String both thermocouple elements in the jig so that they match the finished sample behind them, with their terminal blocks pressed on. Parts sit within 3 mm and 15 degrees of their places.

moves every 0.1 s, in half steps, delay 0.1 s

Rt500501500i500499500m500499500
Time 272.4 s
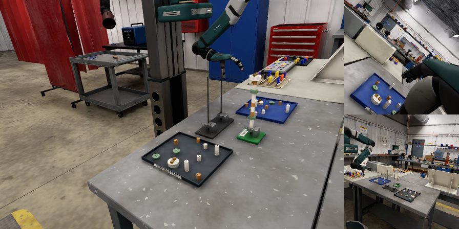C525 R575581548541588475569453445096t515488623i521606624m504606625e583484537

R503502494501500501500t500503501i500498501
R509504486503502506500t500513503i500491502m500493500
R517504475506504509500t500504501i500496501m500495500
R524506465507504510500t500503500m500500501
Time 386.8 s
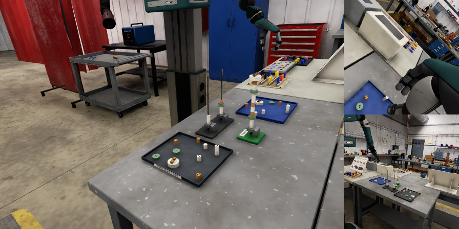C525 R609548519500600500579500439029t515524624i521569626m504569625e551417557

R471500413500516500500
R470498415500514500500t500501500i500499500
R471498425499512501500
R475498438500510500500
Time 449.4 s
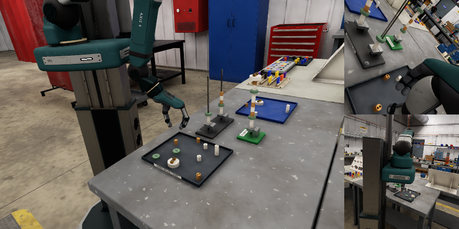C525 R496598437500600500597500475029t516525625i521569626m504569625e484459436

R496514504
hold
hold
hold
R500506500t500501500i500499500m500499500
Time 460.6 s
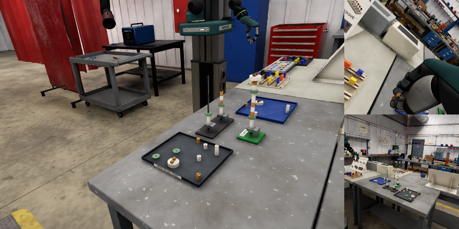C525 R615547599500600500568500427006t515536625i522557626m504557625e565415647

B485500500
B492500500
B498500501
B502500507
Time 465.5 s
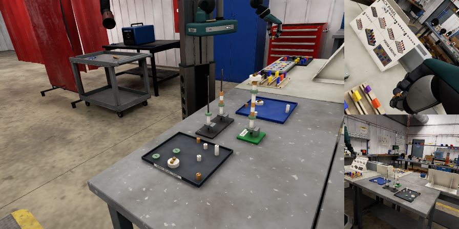C525 R652547613500600501592500461005t516536625i521556626m504556624e587415635

R450500412500526500500
R448500413500526500500
R447500415500526500500
R444500415500526500500
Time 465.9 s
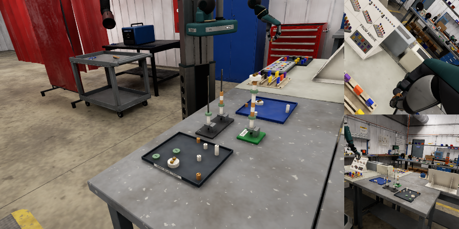C525 R642547596501600501582500443005t516536625i521556626m504556624e583415629

R444500415499526501500
R441500415499526501500
R436500420499526499500
R429500427499526499500t500509497m500499500
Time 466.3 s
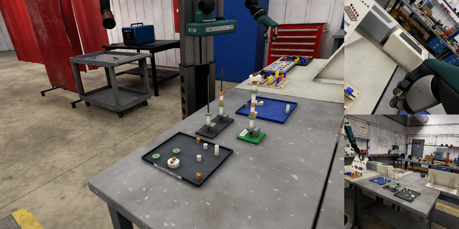C525 R631547579501600501570500428005t516536625i521556626m504556624e579416623

R421500434500526500500
R418500440500526500500
R417500441499526501500
R417500441499526501500
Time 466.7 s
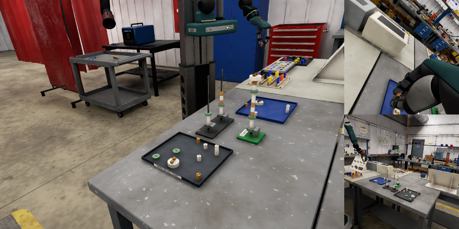C525 R615547566502600501554500416005t515537625i521556626m504557625e573415619

R417500441500526500500
R417500441500526500500
R416500440499526501500
R416500440499526501500
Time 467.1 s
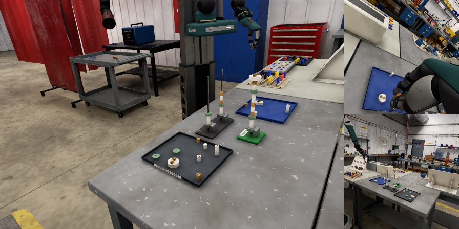C525 R599547554502600501537500407005t515537625i521556626m504557625e568416615

R414500441499524501500
R416500443499524501500
R423500439499522501500
R428502433500520500500
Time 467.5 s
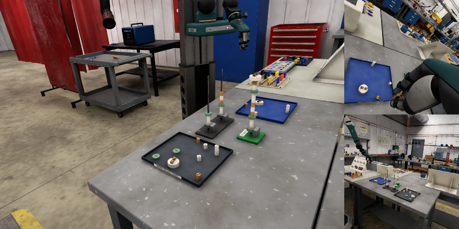C525 R582548542502600500519500402005t515537625i521556626m504557625e562418610

R436502426500518500500
R444500420499514501500
R447500418499512501500
R447500418499512501500
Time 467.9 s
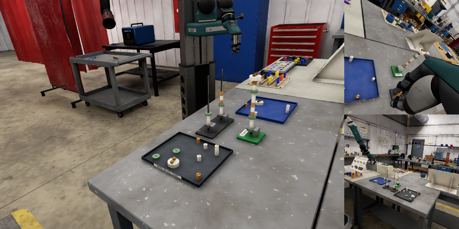C525 R570548526502600500507500400005t515537625i521556626m504557625e558422602

R448500419500512500500
R451498419499512499500
R451498419497510500500
R451500419499508501500
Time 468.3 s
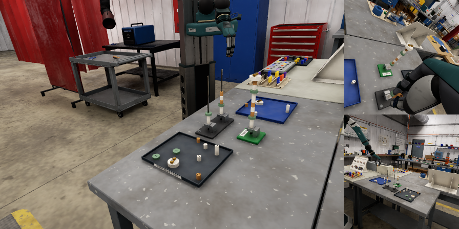C525 R560548508502600500498500400005t515537625i521556626m504557625e554429593

R450500420499508501500
R450498420497510500500
R453498420499510499500
R453500420500508500500
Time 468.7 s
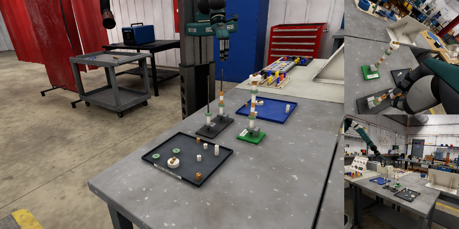C525 R549548491502600500491500400005t515537625i521556626m504557625e550438585

R451500419499506501500
R451500419497506500500
R453500418497506500500
R454500419497506500500t501507498i499493497m500497499
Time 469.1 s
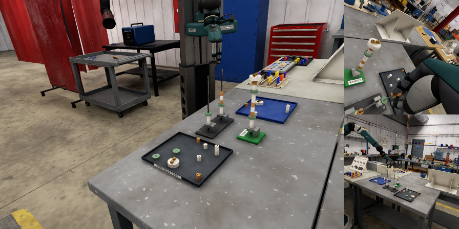C525 R539548473502600500486500401004t515537625i521556626m504557625e546451576

R458502429497506500500
R467506443
R479514467500502500500
R492520489
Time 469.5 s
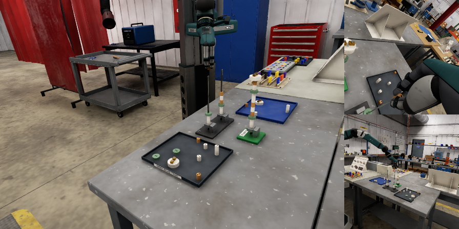C525 R531549459502600499483500401004t515537625i521555625m504557625e543465570

R497514497497500500500
hold
hold
hold
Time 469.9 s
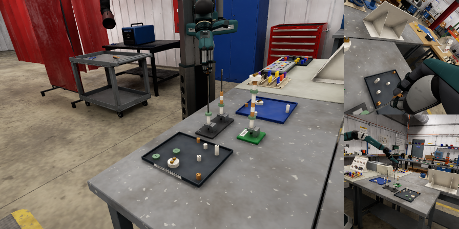C525 R530551458502600499483499402004t515537625i521555625m504557625e542466569

R501504501500504497500
R501506501499506496500
R501508501499506496500
R503506500499506496500
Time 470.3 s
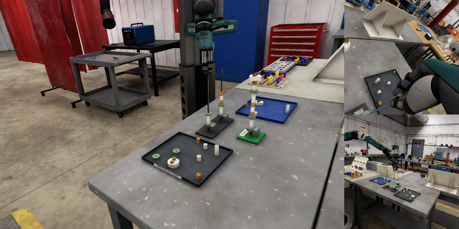C525 R531552459504600498480499402004t515537625i521555625m504557625e542466569

R503504500
R501502501500502497500
hold
R500498500500500500500
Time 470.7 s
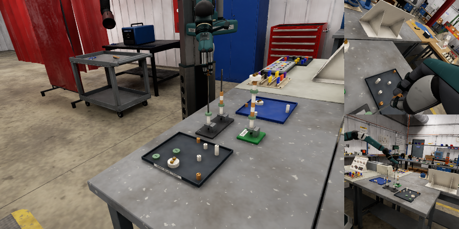C525 R531553459506600498477499403004t515537625i521555625m504557625e542466569

hold
R500500500
R497502500t500508498i500495499
hold
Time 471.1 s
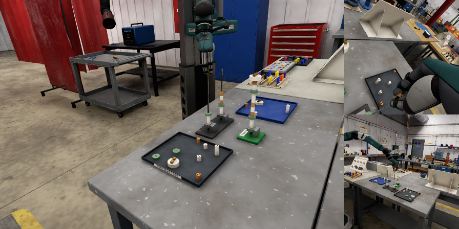C525 R531553459506600498477499403004t515537625i521555625m504557625e542467569

R500502500
R500504500
R500506500
R500504500
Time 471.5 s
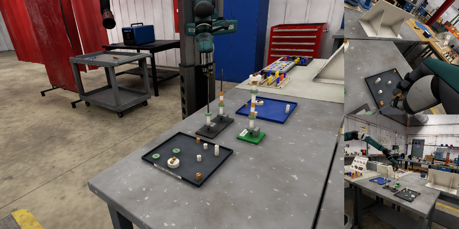C525 R531554459506600498477499403004t515537625i521555626m504557625e542467569

R500504500
R500504500
hold
R500502500
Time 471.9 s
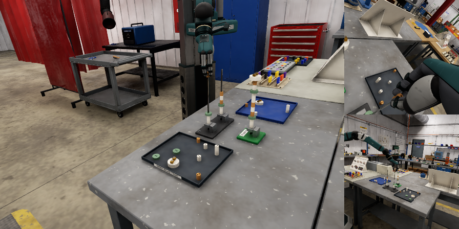C525 R531555459506600498477499403004t515537625i521555626m504557625e542468569

hold
hold
hold
R500502500
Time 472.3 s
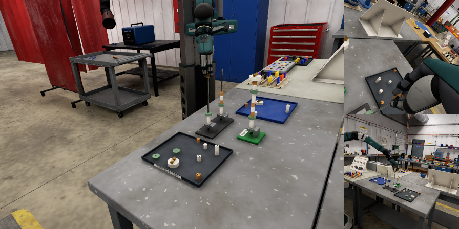C525 R531555459506600498477499403004t515537625i521555626m504557625e542468569

R500504500
R500508500
R501510499
R501512499
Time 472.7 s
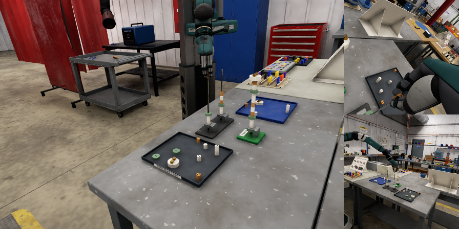C525 R531556459506600498477499403004t515537625i521555626m504557625e542469569

R500512500
R500512500
R500510500
R500506500
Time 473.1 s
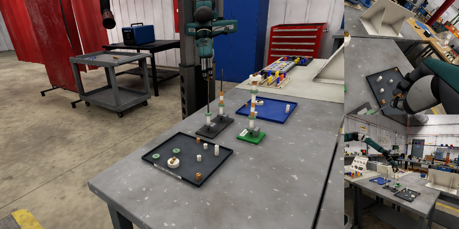C525 R531559459506600498477499403004t515537625i521555626m504557625e542470568

R500504500
hold
hold
hold
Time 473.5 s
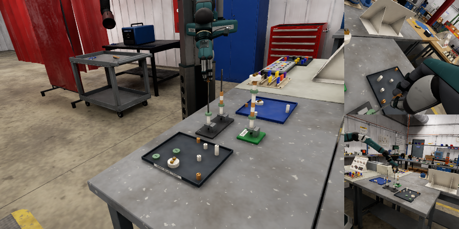C525 R531559459506600498477499403004t515537625i521555626m504557625e542470568

Rt501504499i500498499m500498499
Rt500499500i500499500m500499500
Rt500498500i500502500m500502500
Rt500496500i500504500m500505500
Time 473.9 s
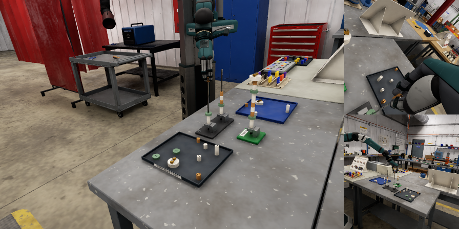C525 R531559459506600498477499403007t515535625i522556626m503558625e542470568

Rt500491499i500512499m500510499
Rt500488499i500516499m501515499
Rt500491499i499511499m501508500
Rt500496500i499504500
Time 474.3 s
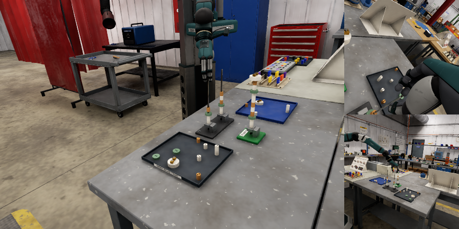C525 R531559459506600498477499403031t515524624i521570625m504571625e542470568

hold
hold
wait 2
R500482500
R503464500
